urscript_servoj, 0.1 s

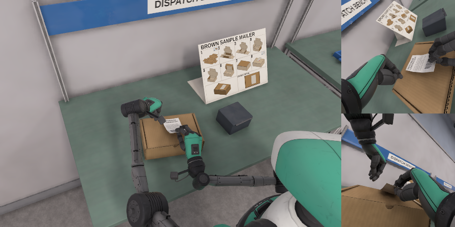R joints 25 15 -62 98 104 80 -76, 529 -36 993, 91 -13 -39, 32 -35 88, 0, tips 15 43 122, 23 53 124, 7 55 125, -10 43 56, -22 42 51. L joints 60 9 -31 62 60 -72 -37, 634 12 1006, 8 -15 -99, -48 86 -17, 0, tips 11 -54 120, 19 -41 121, 2 -54 127, -13 -51 122, -28 -53 109. Torso joints 312. Base. Camera 31 397 1834, 53 -41 -74, -55 -84 7
servoj([0.4381, 0.2641, -1.0761, 1.7124, 1.8181, 1.3928, -1.3281]) # right
rq_move(255) # right
set_thumb([0.015, 0.043, 0.122]) # right
set_index([0.023, 0.053, 0.124]) # right
set_middle([0.007, 0.055, 0.125]) # right
set_ring([-0.010, 0.043, 0.056]) # right
set_little([-0.022, 0.042, 0.051]) # right
servoj([1.0471, 0.1542, -0.5417, 1.0816, 1.0493, -1.2523, -0.6486]) # left
rq_move(255) # left
set_thumb([0.011, -0.054, 0.120]) # left
set_index([0.019, -0.041, 0.121]) # left
set_middle([0.002, -0.054, 0.127]) # left
set_ring([-0.013, -0.051, 0.122]) # left
set_little([-0.028, -0.053, 0.109]) # left
set_torso([0.312])
set_base([0.000, 0.000, 0.0000])

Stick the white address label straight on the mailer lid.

servoj([0.4384, 0.2630, -1.0759, 1.7037, 1.8172, 1.3896, -1.3211]) # right
set_thumb([0.016, 0.053, 0.118]) # right
set_index([0.022, 0.046, 0.121]) # right
set_middle([0.006, 0.051, 0.123]) # right
servoj([1.0438, 0.1574, -0.5388, 1.0841, 1.0530, -1.2528, -0.6520]) # left
set_thumb([0.018, -0.070, 0.111]) # left
set_index([0.020, -0.035, 0.118]) # left
set_middle([0.005, -0.043, 0.121]) # left
set_little([-0.028, -0.054, 0.109]) # left
set_base([0.000, 0.000, -0.0003])
